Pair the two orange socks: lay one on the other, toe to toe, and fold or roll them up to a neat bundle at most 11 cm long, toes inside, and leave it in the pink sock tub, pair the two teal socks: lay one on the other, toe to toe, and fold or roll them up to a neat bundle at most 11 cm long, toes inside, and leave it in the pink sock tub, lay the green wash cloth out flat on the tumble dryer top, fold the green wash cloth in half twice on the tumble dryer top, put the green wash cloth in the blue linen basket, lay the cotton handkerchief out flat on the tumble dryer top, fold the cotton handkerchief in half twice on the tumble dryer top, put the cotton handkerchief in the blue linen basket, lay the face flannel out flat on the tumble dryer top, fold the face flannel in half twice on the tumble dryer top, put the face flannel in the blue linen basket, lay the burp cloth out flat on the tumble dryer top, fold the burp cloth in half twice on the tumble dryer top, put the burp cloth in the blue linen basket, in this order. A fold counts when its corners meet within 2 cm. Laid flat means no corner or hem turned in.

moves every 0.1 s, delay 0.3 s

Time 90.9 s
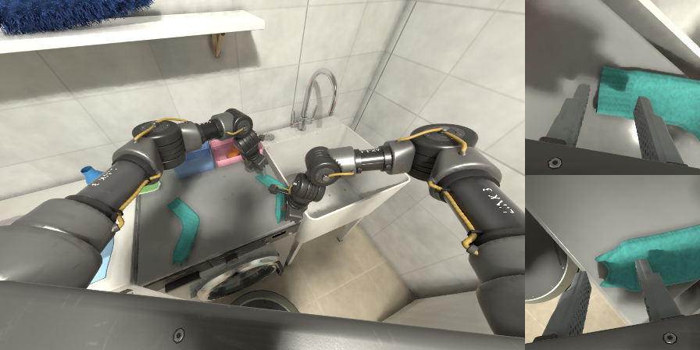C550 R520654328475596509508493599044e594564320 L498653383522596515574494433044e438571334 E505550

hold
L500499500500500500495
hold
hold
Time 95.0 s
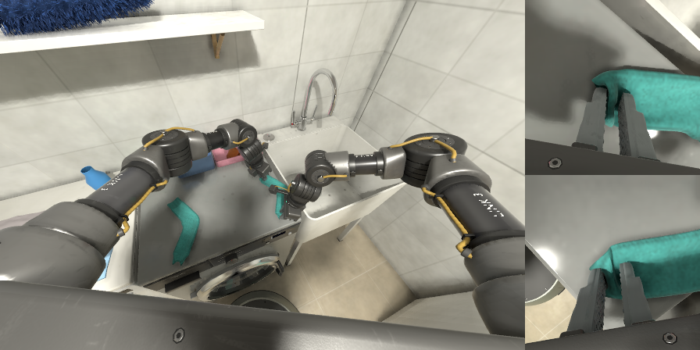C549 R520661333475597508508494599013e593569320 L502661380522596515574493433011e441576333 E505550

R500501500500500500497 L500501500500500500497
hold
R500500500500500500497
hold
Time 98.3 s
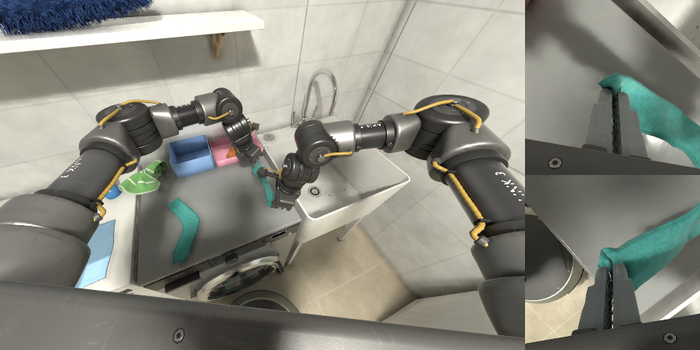C549 R511635329475596508508493599004e587551323 L493634376523596515574493433004e426560335 E505550

hold
B500500506
B500500518
B500500532
L497500500 B500500544
B500500554
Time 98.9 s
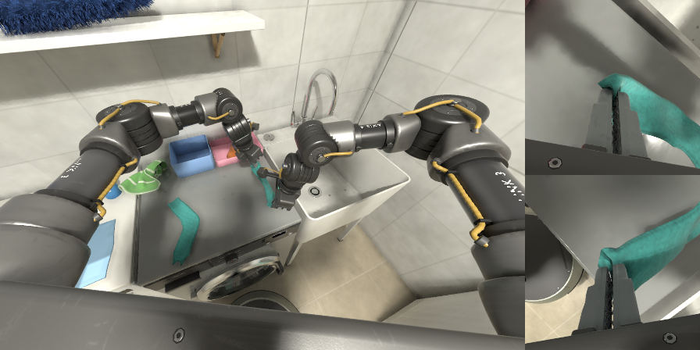C549 R511635329475596508508493599004e587551323 L493634376522596515573493433004e426561335 E505550

R498499500 B500500563
L499500499 B500500570
B500500574
R499500499 B500500577
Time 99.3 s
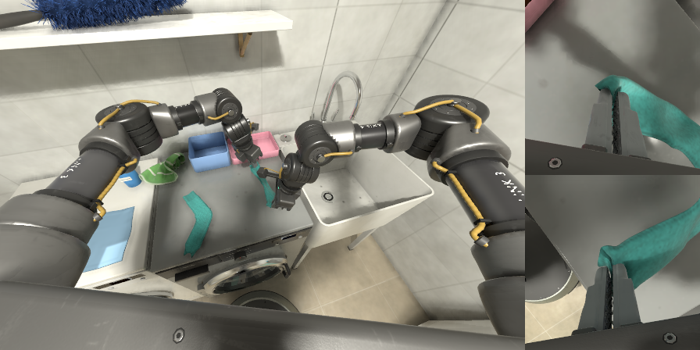C550 R511635329475596508508493599004e587551323 L492635376522596515574493433004e426561335 E505550

B500500578
L499499500 B500500573
B500500569
L501499499 B500500561
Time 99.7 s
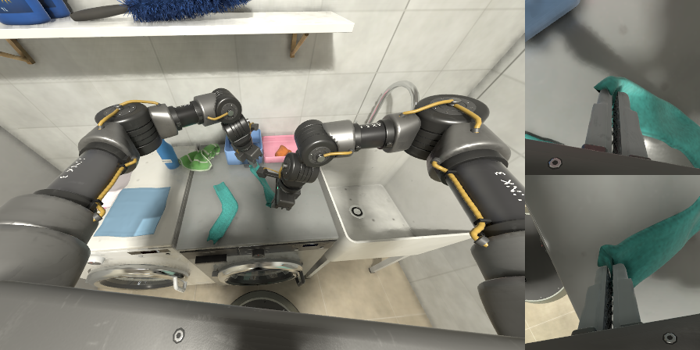C550 R511634329475596508508493599004e586551323 L492635376522596515573493433004e425561335 E505550

B500500553
B500500541
R502500500 L502500500 B500500530
B500500517
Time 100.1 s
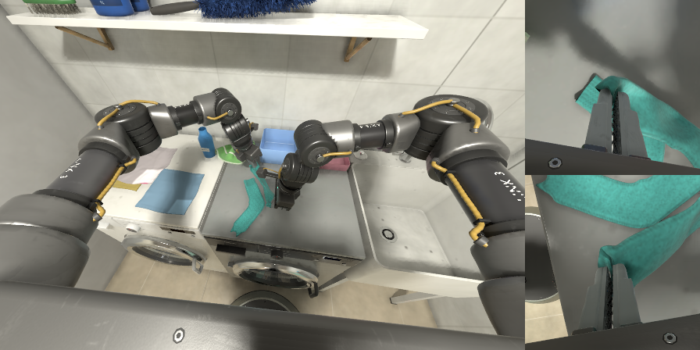C550 R511635329475597508508493599004e587551323 L492635376523596515573493432004e426561335 E505550

L503500500
hold
hold
hold
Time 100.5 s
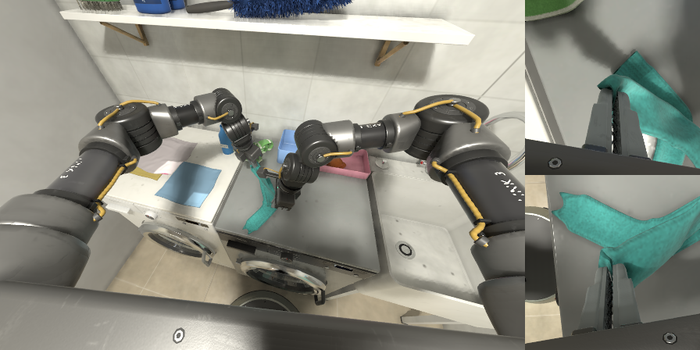C549 R511635329475597508508493599004e587551323 L493635376523596515573493432004e426561335 E505550

hold
hold
R499500498500502500500 L504500499500502500500
R497500497500504500500 L508500497500504500500
